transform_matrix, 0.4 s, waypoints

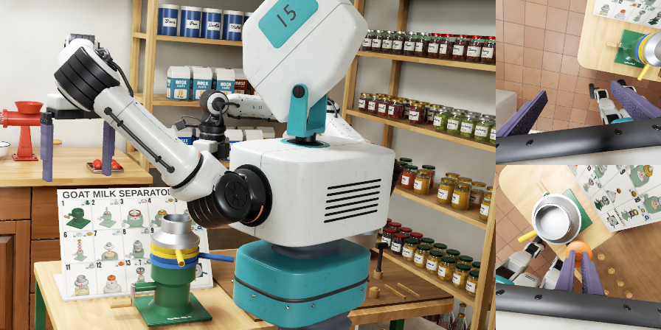R 444 -77 1092, -1 -1 -100, 44 -90 0, 13. L 426 310 1209, 0 0 -100, 0 -100 0, 128. Base. Camera -799 1010 1530, 70 -69 -20, -69 -72 8
right matrix: 0.900 0.435 -0.010 0.444 0.435 -0.900 -0.007 -0.077 -0.013 0.002 -1.000 1.092; gripper: 0.013
left matrix: 1.000 0.000 0.001 0.426 0.000 -1.000 0.002 0.310 0.001 -0.002 -1.000 1.209; gripper: 0.128
base: 0.000 0.000 0.000

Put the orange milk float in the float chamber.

right matrix: 0.900 0.436 -0.003 0.466 0.436 -0.900 -0.003 -0.004 -0.004 0.001 -1.000 1.096; gripper: 0.000
left matrix: 1.000 0.000 0.000 0.426 0.000 -1.000 0.000 0.310 0.000 0.000 -1.000 1.208
